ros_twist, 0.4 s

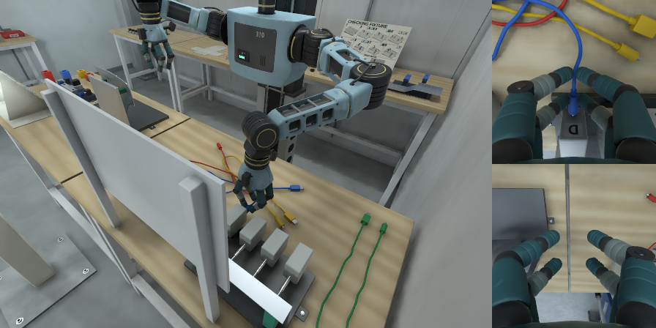R 397 -199 1069, 0 0 -100, -8 100 0, 29, tips 19 -23 131, 19 22 131, -19 23 131, -19 -23 131. L 520 350 861, 5 1 -100, -7 100 0, 1, tips 18 9 130, 19 -8 130, -19 -12 131, -19 11 131. Base. Camera 872 618 1360, -59 -50 -64, -66 75 2

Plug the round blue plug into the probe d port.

right_twist: {linear: {x: 0.000, y: 0.000, z: 0.000}, angular: {x: 0.00, y: 0.00, z: 0.00}}
right_gripper: {position: 0.029}
right_thumb: {thumb_x: 0.000, thumb_y: 0.000, thumb_z: 0.000}
right_index: {index_x: 0.000, index_y: 0.000, index_z: 0.000}
right_middle: {middle_x: 0.000, middle_y: 0.000, middle_z: 0.000}
right_ring: {ring_x: 0.000, ring_y: 0.000, ring_z: 0.000}
left_twist: {linear: {x: 0.003, y: 0.002, z: 0.002}, angular: {x: 0.00, y: 0.00, z: 0.00}}
left_gripper: {position: 0.000}
left_thumb: {thumb_x: 0.000, thumb_y: 0.000, thumb_z: 0.000}
left_index: {index_x: 0.000, index_y: 0.000, index_z: 0.000}
left_middle: {middle_x: 0.000, middle_y: 0.000, middle_z: 0.000}
left_ring: {ring_x: 0.000, ring_y: 0.000, ring_z: 0.000}
cmd_vel: {linear: {x: 0.000, y: 0.000}, angular: {z: 0.000}}
